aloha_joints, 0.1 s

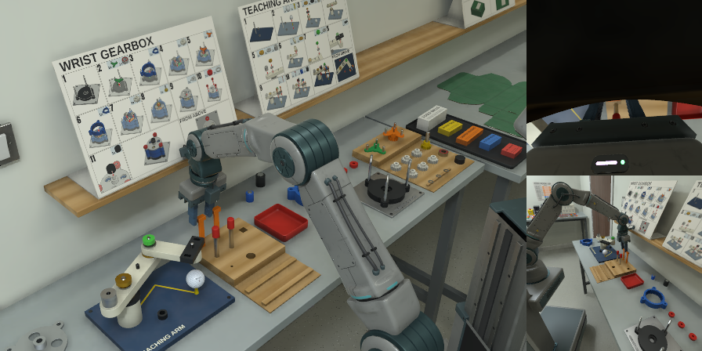R joints 60 35 -7 83 6 52 -9, 328 -553 122, 9 -15 -98, -86 -51 0, 39. Torso joints 430. Base. Camera 473 632 989, -21 -82 -54, -97 25 0
[1.048, 0.607, -0.115, 1.449, 0.101, 0.914, -0.155, 0.36, 0.430, 0.000, 0.000, 0.000]

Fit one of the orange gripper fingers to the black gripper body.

[1.053, 0.612, -0.112, 1.441, 0.105, 0.925, -0.159, 0.00, 0.430, 0.000, 0.000, 0.000]
